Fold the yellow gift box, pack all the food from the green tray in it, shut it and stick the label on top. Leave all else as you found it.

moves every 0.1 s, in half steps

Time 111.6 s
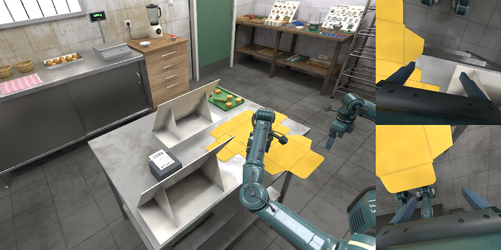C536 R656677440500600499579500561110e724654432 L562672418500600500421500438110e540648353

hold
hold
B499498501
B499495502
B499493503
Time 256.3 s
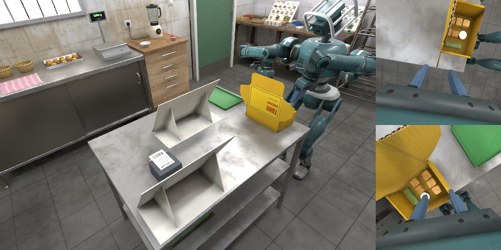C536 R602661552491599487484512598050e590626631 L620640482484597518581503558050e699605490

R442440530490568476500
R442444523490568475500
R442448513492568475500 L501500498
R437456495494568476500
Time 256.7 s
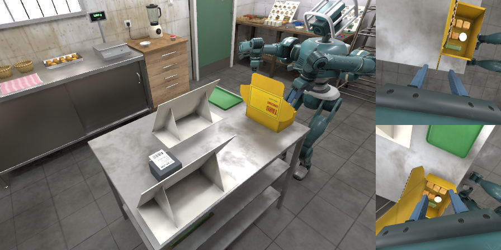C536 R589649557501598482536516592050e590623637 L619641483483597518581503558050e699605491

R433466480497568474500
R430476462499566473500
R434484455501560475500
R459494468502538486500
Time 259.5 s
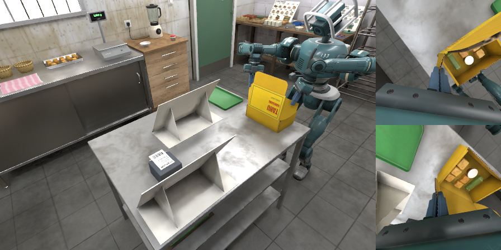C536 R586656550488595470598507481002e589625639 L625654495468595497514507599002e716602484

R520502495492550500500 L502502521502452507500e501472513
R519502493492550500500 L501502521502450507500
R519502493492550500500 L501502521504450507500
R517502490492550500500 L499504520504450507500
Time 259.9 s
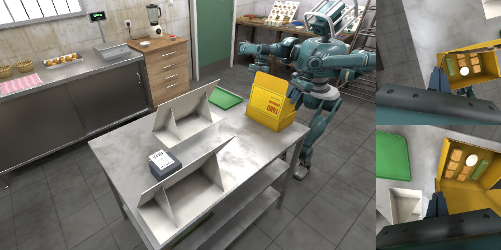C536 R590656549477593472584504447002e590624637 L625655499466593487477505597002e716596487

R517502490491550502500 L499504520504452509500
R517504492489548503500 L499506520503452511500
R520508495486544506500 L502510521500456516500
R521512499482540514500 L507514521496462522500
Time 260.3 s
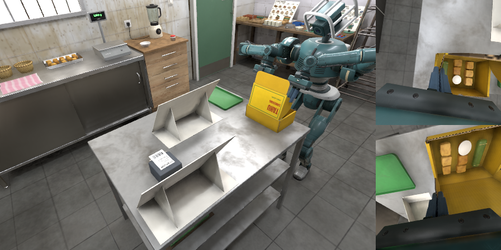C536 R594657547466590474561500421002e590623632 L625656503464590475445501583002e713592491

R525522509477526525500 L515522521485474531500e508476515
R525530515472512536500 L524530519477488537500e509480511
R526538520472504542500 L528536518472496540500
R522538517472502542500 L525540515472498540500
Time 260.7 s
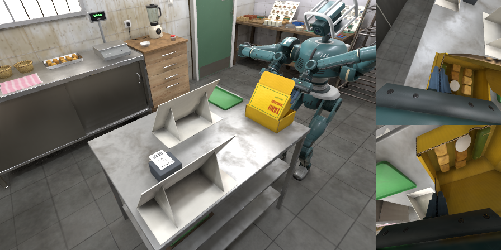C536 R600663550444573462552495415002e589627634 L629662508445573458437497577002e715588493

R519540515475502539500 L520540512475498539500
R513536512475502537500e501512482 L516538511478498535500
R512534509478502533500e505494468 L514536510478498533500
R511530507479502530528e508484457 L512532508481500530528
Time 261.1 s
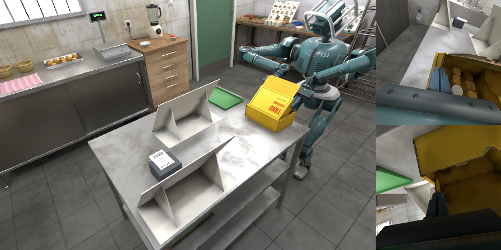C536 R604671553427547450554493416002e590630631 L633670511429546447438494578002e704597492

R505518504487502517500e511484461 L507520506489500518500
R502504501496502507500 L501506502
hold
R500502500
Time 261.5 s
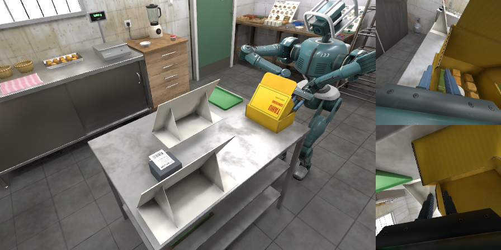C536 R605674554423537448554493416029e591628627 L634672511426538445438493578030e700601492

hold
hold
hold
R511500511513500483500e502468509 L515500506513500483500
R520500524525500463500e500450529 L533500509525498463500
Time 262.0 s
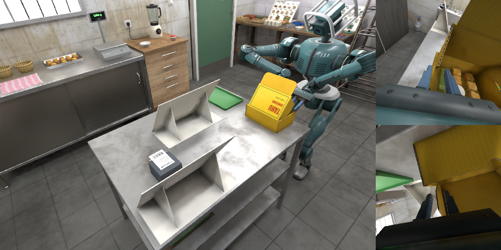C536 R605674554425543450553494416030e591626627 L635673511428543446438494578030e702600492

R507490541528500458500e496454569 L544492489528500458500e597468473
R481482553527498462540e495466600 L542486462527500462500e622500455
R459468551531490477500e503466609 L524486434526500466500e619528452
R448452540535478493500e511464594 L502486418524502467500e589526470
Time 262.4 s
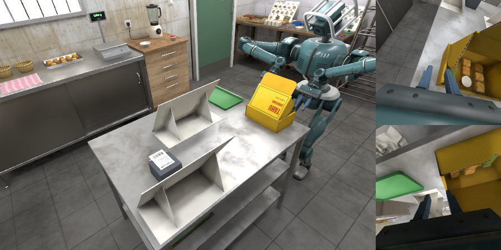C536 R602670564440570460555499416042e590617645 L643670504444571457436496577030e724598484

R447438519536466512500e515462560 L473492408521504470500e536512489
R452430501539456525500e516460533 L447498407518504474540e488506499
R457430492539452531500 L432506417518504472540e445508506
R457432490537454531500 L423506431521506468540
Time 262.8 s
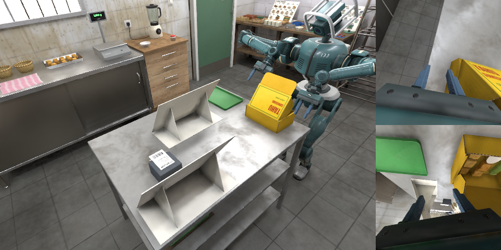C536 R592656566441572463574529440070e594609655 L633670485460587470437498578045e724601483

R467438491534458528500 L421504454521506468540
R477448492530462525500 L427508472519504470536
R484450489529464524500 L428510489518504472500
R491446489532460527500 L427514524518504474500
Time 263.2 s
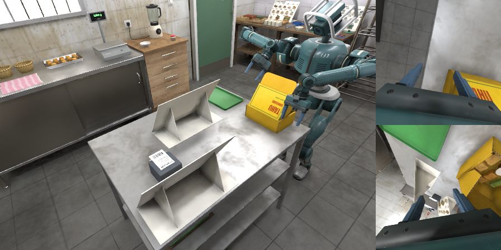C536 R586644563439569461579555472070e596604657 L617671478480597486440499580081e702607488

R495440486537454531500 L426518558518504474500
R500438484539452533500e516464496 L430522580515504477500
R509440475537452531500e518460488 L435524586514504481500
R527452454532460525500 L447526581508502488500
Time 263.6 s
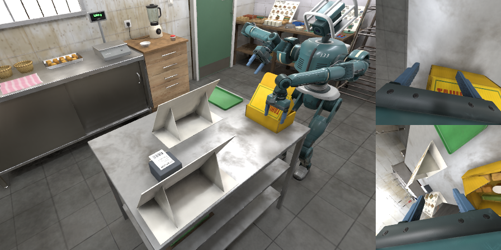C536 R586631560437566458566573516070e599597655 L602675493497600498442500582090e677617505

R544466431525468521500 L454528577504500495500
R556484416515480514500 L465528567
R562498417508488508500 L475526562
R567526454 L494518544
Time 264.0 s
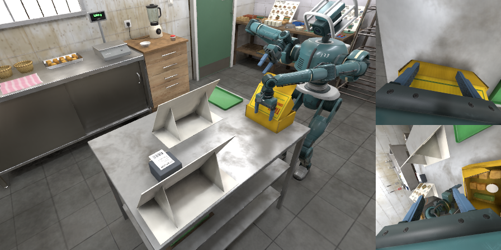C536 R598627543437564456553577537070e603589637 L594681508500600500442500582090e668623517

R568550496e510490465 L512510524
R566564516e506496477 L514502510
R563568519e505502472
R552578521e500510469
